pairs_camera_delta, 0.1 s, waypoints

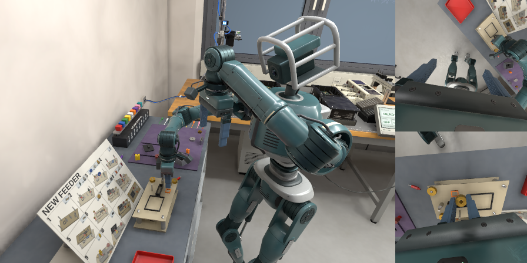R -120 211 1035, -4 88 48, 2 48 -88, 24. L 43 1 724, -5 87 48, -41 -46 79, 110. Base. Camera 824, 5 -87 -48

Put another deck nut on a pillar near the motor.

R: position x=-8 y=+21 z=-41 rotation rx=+0.3 ry=-6.6 rz=-3.0 grip=-24 | L: position x=+0 y=+1 z=+0 | base forward=+0 left=+0 turn_left=+0.0
